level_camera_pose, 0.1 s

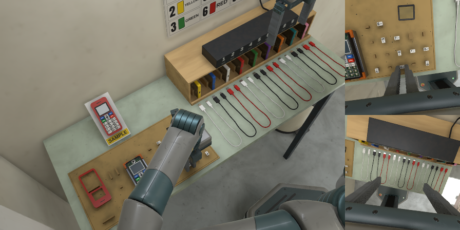R 305 629 679, 0 100 0, 80 0 60, 128. L -6 881 353, 0 100 0, 85 0 53, 13. Base. Camera 904, -6 85 53, 100 7 0
R576657420500600500580500560128 L499720338500600500585500553013 B500500500

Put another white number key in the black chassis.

L499718338500600500585500553010
